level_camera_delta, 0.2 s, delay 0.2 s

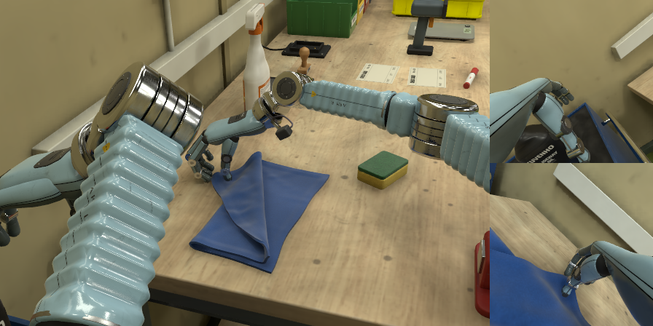R -82 588 970, 0 100 0, -99 0 14, 25, tips 17 68 127, 25 109 127, 6 110 128, -11 109 123, -28 112 106. L -233 377 489, 0 100 0, 94 0 -34, 108, tips 16 -23 126, 25 -155 127, 6 -155 127, -11 -156 122, -28 -156 103. Camera 605, -2 50 86, 100 4 0

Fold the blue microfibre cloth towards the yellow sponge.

R508503499500500500490t499502501i500492500m500492500r500492500l500492500 L500500501
